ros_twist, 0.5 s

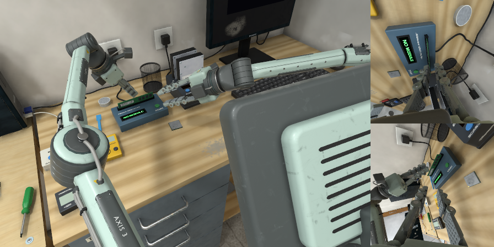R 651 -5 143, 67 56 -48, -47 -19 -86, 26. L 803 65 102, 25 -44 -86, 97 16 19, 14. Camera 97 219 579, 66 -33 -68, -48 -88 -4

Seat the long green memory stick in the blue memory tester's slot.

right_twist: {linear: {x: 0.000, y: 0.000, z: 0.000}, angular: {x: 0.00, y: 0.00, z: 0.00}}
right_gripper: {position: 0.026}
left_twist: {linear: {x: -0.003, y: -0.010, z: -0.004}, angular: {x: -0.03, y: 0.29, z: 1.45}}
left_gripper: {position: 0.000}
